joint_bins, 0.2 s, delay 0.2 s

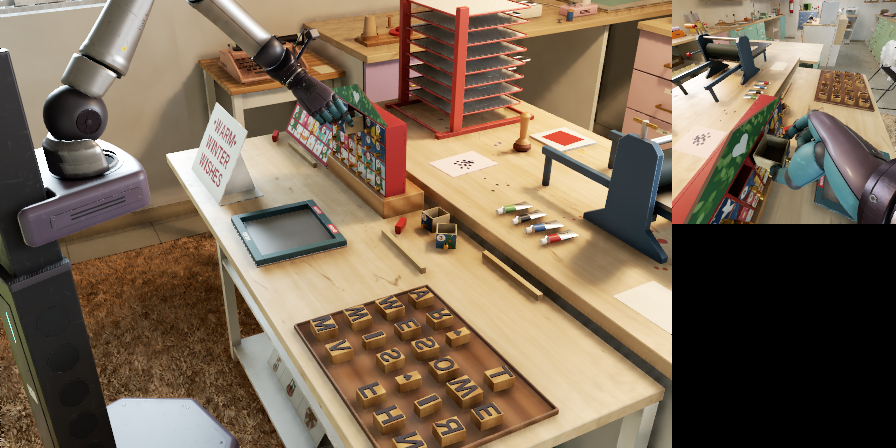R joints -2 41 2 93 -70 52 171, 642 -119 216, 58 -17 -80, -27 -96 1, 25, tips 15 19 124, 15 73 125, 6 45 62, -10 42 56, -22 42 51. Torso joints 745. Base. Camera -396 -1256 788, 58 66 -49, 74 -67 -3

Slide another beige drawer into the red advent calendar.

128 129 128 126 128 128 127 26 128 128 128 128 128 128 128 128 128 128 128 128 128 128 128 128 128 128 128
